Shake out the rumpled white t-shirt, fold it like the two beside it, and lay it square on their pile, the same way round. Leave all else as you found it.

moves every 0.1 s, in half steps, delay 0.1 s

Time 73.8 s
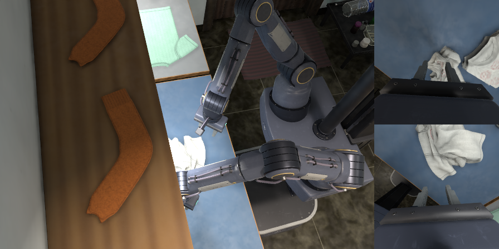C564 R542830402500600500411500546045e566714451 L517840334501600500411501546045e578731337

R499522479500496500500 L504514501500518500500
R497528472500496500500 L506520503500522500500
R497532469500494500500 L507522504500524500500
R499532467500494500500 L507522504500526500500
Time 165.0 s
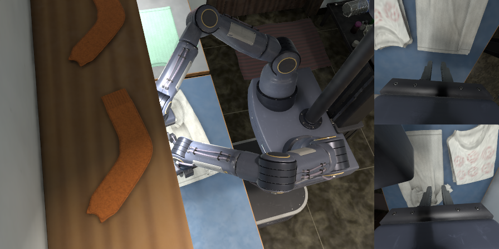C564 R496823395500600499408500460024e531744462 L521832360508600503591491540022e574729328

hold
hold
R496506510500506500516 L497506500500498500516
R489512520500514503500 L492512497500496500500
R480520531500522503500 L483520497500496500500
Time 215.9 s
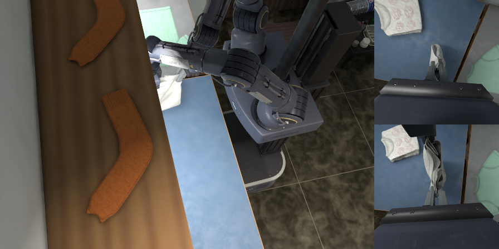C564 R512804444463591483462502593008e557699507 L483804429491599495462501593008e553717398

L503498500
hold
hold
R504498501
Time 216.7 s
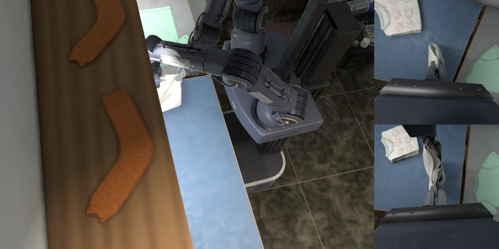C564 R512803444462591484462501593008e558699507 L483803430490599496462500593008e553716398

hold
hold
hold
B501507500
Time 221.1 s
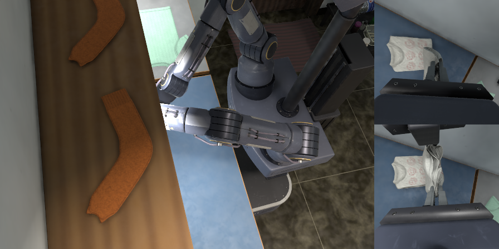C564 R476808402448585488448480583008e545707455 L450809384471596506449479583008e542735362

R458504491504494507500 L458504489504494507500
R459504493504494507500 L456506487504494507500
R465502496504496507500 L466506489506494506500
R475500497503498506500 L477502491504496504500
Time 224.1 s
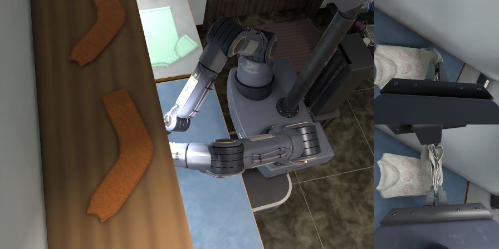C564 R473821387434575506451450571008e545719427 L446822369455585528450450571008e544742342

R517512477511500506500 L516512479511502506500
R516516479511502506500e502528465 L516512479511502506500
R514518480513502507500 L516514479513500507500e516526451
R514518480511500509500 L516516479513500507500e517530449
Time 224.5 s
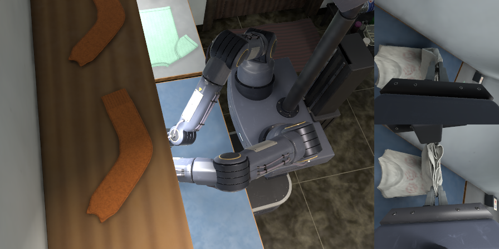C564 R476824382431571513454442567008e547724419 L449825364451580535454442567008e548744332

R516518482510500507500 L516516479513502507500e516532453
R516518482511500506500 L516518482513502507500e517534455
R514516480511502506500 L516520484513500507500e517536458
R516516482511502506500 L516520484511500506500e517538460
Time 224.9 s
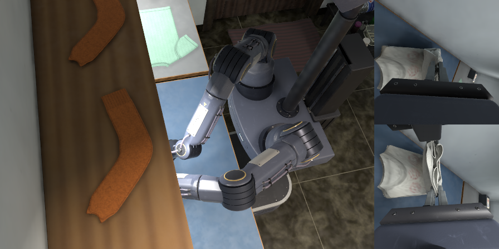C564 R479828378427566520457434562007e550730411 L452829359447574543457434562008e552750322

R517520480511500506500 L514518483511502506500
R516520482510500507500 L514518483511502506500
R513514487508502506500 L511514486508502506500
R510510493507502504500 L509508492506500506500
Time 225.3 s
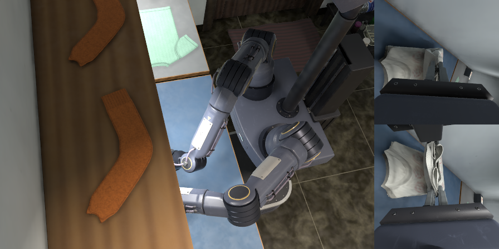C564 R482833373425561525461428557007e553737404 L455833355445568549461427556008e556758313

R506506497 L506504497503500503500
hold
hold
hold
hold
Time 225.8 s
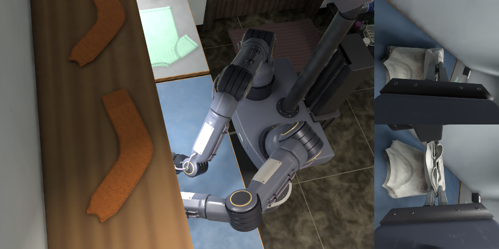C564 R483834372424559527462426555007e554740401 L456834354444566550462426555008e558761311

hold
R501498504
R500496506
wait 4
R504504499501500501500 L503502500504500501500
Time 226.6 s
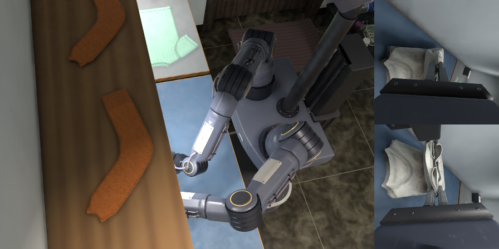C564 R483833372424559527462426555007e554740402 L456834354444566550462426555008e558761311

R509510494504500501500 L507508496506500503500
R511514489507500504500 L510514490507500504500
R513518484508500506500 L511516489508502506500
R513520484510502507500 L511518486510502507500
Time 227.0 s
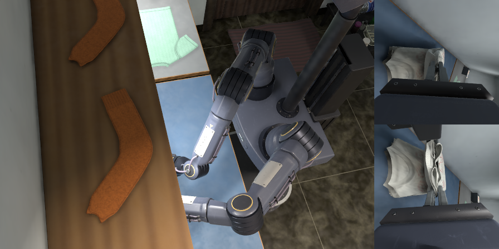C564 R484835371423557529463424553007e555743399 L457836353443563552463423553008e560764308

R513518484510502507500 L511518486511502506500
R513520487508502506500 L510518487511502506500
R514520489510502504500 L510518487510502504500
R513522487510500504500 L510520490508502506500
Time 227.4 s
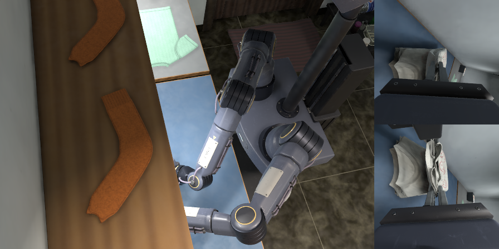C564 R486840367421551534467418548007e557752394 L459841349441556558468418547008e564774303

R511522486511500506500 L509520489510502507500
R510520490510502507500 L509520489511502506500
R510520490508502506500 L509520489510502504500
R509522492507504504500 L507520493510502504500
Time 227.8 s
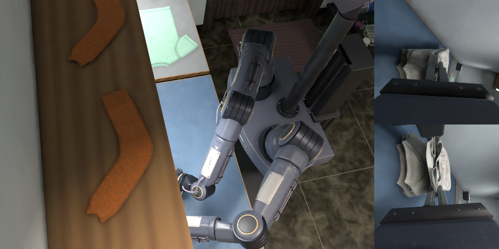C564 R489845364420545539471414541007e559762391 L461846346440550563472413541008e567784301

R507524493508504503500 L509524494508502503500
R506522494507502501500 L507520496506502503500
R506514497504502501500 L506514497504502501500
R503506500 L503506500
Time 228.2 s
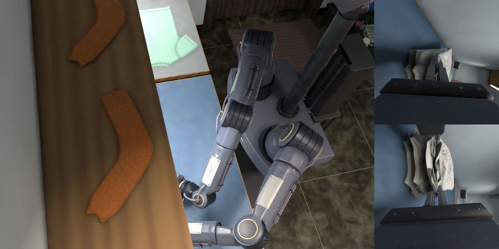C564 R490850362420541543474411537007e560772389 L462850344440544567474410537008e569792301

hold
hold
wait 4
L501498504
hold
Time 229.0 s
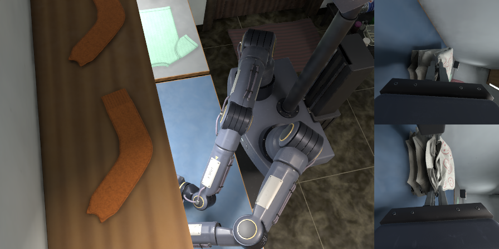C564 R490851361420540544475410536007e560774388 L462851344440544567475410536008e569793301

hold
hold
R501498501500500500518 L501498501499500501518
hold
hold
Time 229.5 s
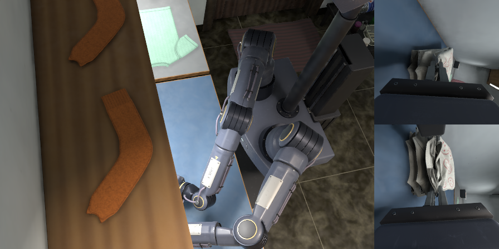C564 R490851361420541544475410536007e560774388 L462851344440544567475410536008e569793301

hold
hold
hold
R503500503
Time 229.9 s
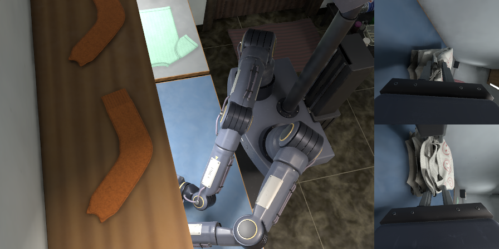C564 R490851361420540544475410536025e560774388 L462851344440544567475410536026e569793301

hold
hold
R506498497 L506496497
R511496492 L511496492
R518494485 L517494483
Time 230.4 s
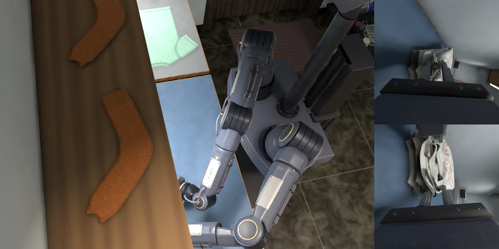C564 R491851361420540544475410536025e560775388 L463851343440544567475410536026e569793301

R523494480 L521492479
R523494477 L521492476
R520494477 L520494477
R520492477497500500500 L520492477
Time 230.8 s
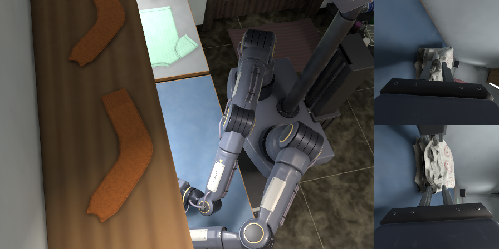C564 R496850356420541544475410536025e563777387 L467850338440544567475410536026e573792298

R521490479 L521490476497500497500
R523488477496500499500 L521488476
R523488480496500496500 L521488476497502497500
R518482487492498494500 L516482482493500496500
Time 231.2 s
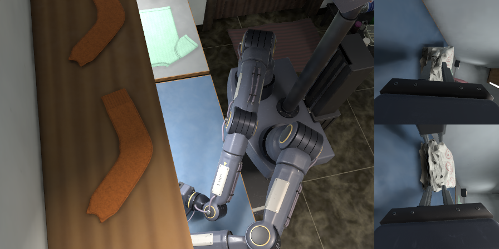C564 R500848350421542543474411538025e565779387 L472849332441545567474411537026e577789296

R516474493489498494500 L511474489487498493500
R514470494487498493500 L510470493486500491500
R514472497486500491500 L507470493486500491500e503454500
R511470500484500490500 L507472493486498491500e497452503
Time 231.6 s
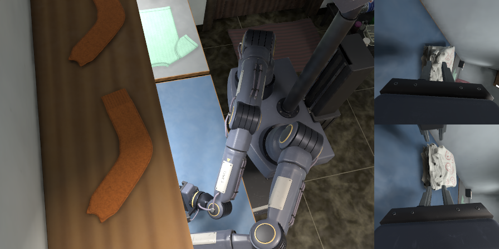C564 R503843348422550539469416545025e566771387 L474844329443554562469416545026e578780295

R511468500484498490500 L507470493486498491500e497446506
R508470506487498493500 L504470499487500493500
R506466511487500493500 L500466500487500493500
R503468514487500493500 L499468504487500493500
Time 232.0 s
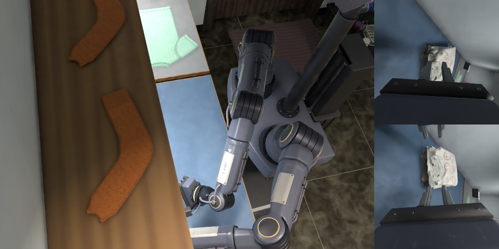C564 R505837348426559532463424553025e565757390 L475837328446563556464423552026e578769295

R503468514489500494500 L497468508487500493500
R504470516490500493500 L499468507487498493500
R506468514489500491500e484454527 L500468506487498493500
R506468514487500493500e484454530 L500468506487500493500
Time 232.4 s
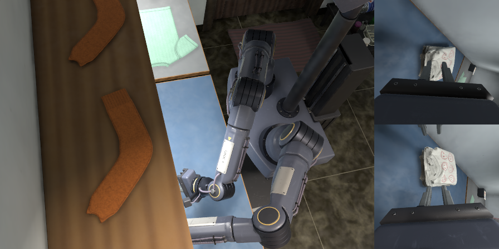C564 R506830351429565527459431559025e564746394 L474831329450571549459431559026e576758299

R504470513489500494500 L499470507489500494500
R504476510492500494500 L499476507492500494500
R503484508493500496500 L501482504493500496500
R503492506 L500488503
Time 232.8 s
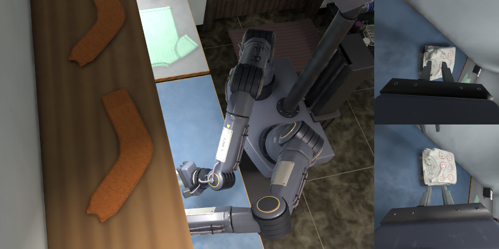C564 R506825353432570521456438564025e561736400 L474825330453577543456437564026e573749304

L501494501499500499500
hold
hold
R503496517496500499540 L511496506497500500540
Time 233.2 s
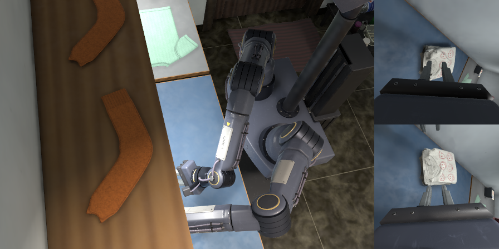C564 R507824353432571520455438565025e561735401 L474824329454578542455438565026e573747305

R507490533489500497540 L524492507493500501540
R511484551483502497540 L538484510490502504540
R517482562477502497540 L548480511489502503540
R517480568476502496532 L549478510486502503540
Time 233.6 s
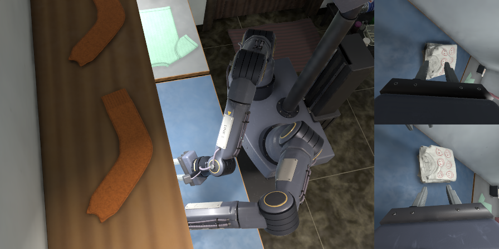C564 R508822361434574514455446571055e562728407 L480822331453579539457441568047e577742305

R517478571476502496500 L548478511486502503500
R517478571476502496500 L548480511489502503500
R517480568476502496500 L548482509489502503500
R515482567476502496500 L549482507486502503500
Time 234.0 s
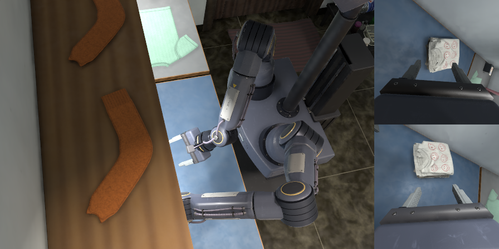C564 R511818376436577500454462580080e564713421 L490818333451582531459447574080e585731308

R517480568477502494500 L548480509486502503500
R518480572477502494500 L548478509487502501500
R518484569477504497500 L544480507489500503500
R515488555483502497500 L537484506489500503500
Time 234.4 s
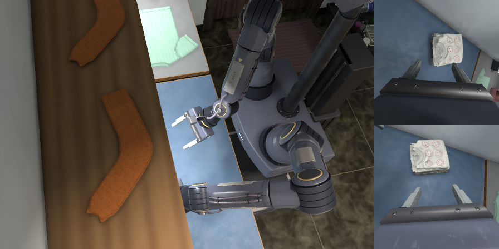C564 R515814391439578487454478586080e568704436 L500814334450583523461454580080e593722314

R510490541487502496500 L528488503
R504494521493502499500 L514494503497502500500
R501498507
L501498501
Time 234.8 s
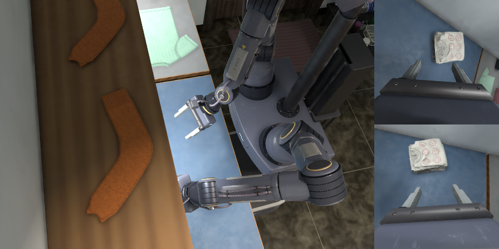C564 R517813398440578481455486588080e571700445 L505812334449584520462457582080e598717317

hold
hold
hold
hold
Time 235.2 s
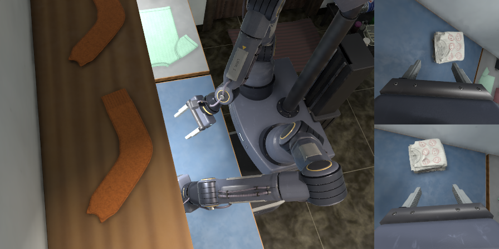C564 R516813398440578482455486588080e571700445 L505812334449584520462457582080e598717317

hold
hold
hold
hold
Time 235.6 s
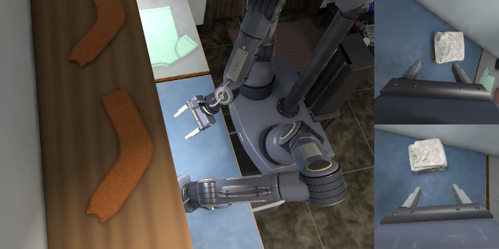C564 R516813397440578482455486588080e571700445 L505812334449584520462457582080e598717317

done
